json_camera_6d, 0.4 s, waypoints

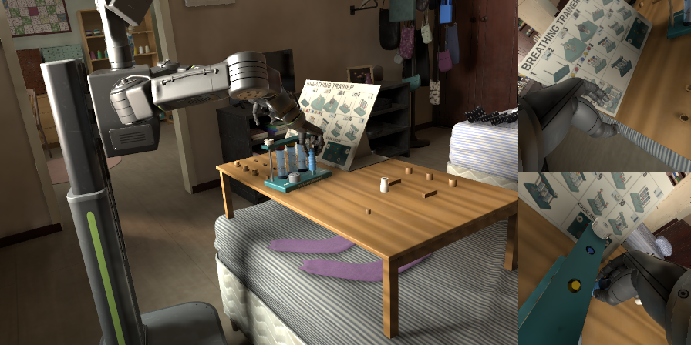R 167 -63 1365, 12 95 30, 90 -23 37, 15, tips 13 24 105, 20 52 105, 5 52 105, -9 36 47, -18 35 43. L 23 -202 1706, 11 94 31, -99 7 11, 43, tips 12 -12 104, 20 -67 105, 5 -67 105, -8 -34 55, -18 -33 50. Base. Camera 698, -10 -94 -31
{"right": {"position": [0.167, -0.063, 1.365], "rotation": [-0.424, -0.225, 0.877, 0.898, -0.232, 0.374], "gripper": 0.015, "thumb": [0.013, 0.024, 0.105], "index": [0.020, 0.052, 0.105], "middle": [0.005, 0.052, 0.105], "ring": [-0.009, 0.036, 0.047], "little": [-0.018, 0.035, 0.043]}, "left": {"position": [0.023, -0.202, 1.706], "rotation": [-0.084, 0.321, -0.943, -0.991, 0.074, 0.114], "gripper": 0.043, "thumb": [0.012, -0.012, 0.104], "index": [0.020, -0.067, 0.105], "middle": [0.005, -0.067, 0.105], "ring": [-0.008, -0.034, 0.055], "little": [-0.018, -0.033, 0.050]}, "base": [0.000, 0.000, 0.000]}

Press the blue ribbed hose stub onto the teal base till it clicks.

{"right": {"position": [0.169, -0.051, 1.369], "rotation": [-0.424, -0.225, 0.877, 0.898, -0.234, 0.374], "gripper": 0.000, "thumb": [0.013, 0.039, 0.100], "index": [0.019, 0.047, 0.104], "middle": [0.004, 0.043, 0.101], "ring": [-0.009, 0.036, 0.047], "little": [-0.018, 0.035, 0.043]}, "left": {"position": [0.023, -0.202, 1.706], "rotation": [-0.084, 0.322, -0.943, -0.991, 0.074, 0.114], "gripper": 0.043, "thumb": [0.012, -0.012, 0.104], "index": [0.020, -0.067, 0.105], "middle": [0.005, -0.067, 0.105], "ring": [-0.008, -0.034, 0.055], "little": [-0.018, -0.033, 0.049]}, "base": [0.000, 0.000, 0.000]}
